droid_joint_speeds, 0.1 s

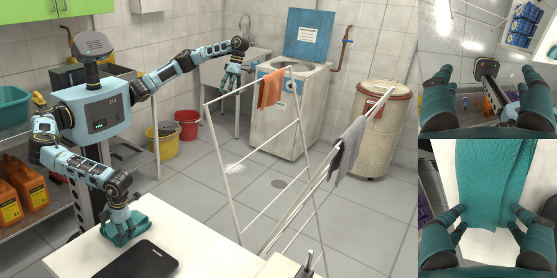R joints 98 36 -109 56 108 -94 18, 556 -307 892, -22 0 -98, 98 0 -22, 74, tips 18 -45 131, 19 46 131, -19 45 131, -19 -45 131. L joints 143 57 -129 54 -52 111 -78, 468 450 1155, 3 -33 -94, 22 -92 33, 112, tips 19 66 131, 19 -66 131, -19 -66 131, -19 66 131. Torso joints 633. Camera 1311 -775 1701, -54 69 -48, 78 62 2

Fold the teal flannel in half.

[0.00, 0.00, 0.00, 0.00, 0.00, 0.00, 0.00, 0.44, 0.000, 0.000, 0.000, 0.000, 0.000, 0.000, 0.000, 0.000, 0.000, 0.000, 0.000, 0.000, 0.00, 0.00, 0.00, 0.00, 0.00, 0.00, 0.00, 0.00, 0.000, 0.000, 0.000, 0.000, 0.000, 0.000, 0.000, 0.000, 0.000, 0.000, 0.000, 0.000, 0.000]
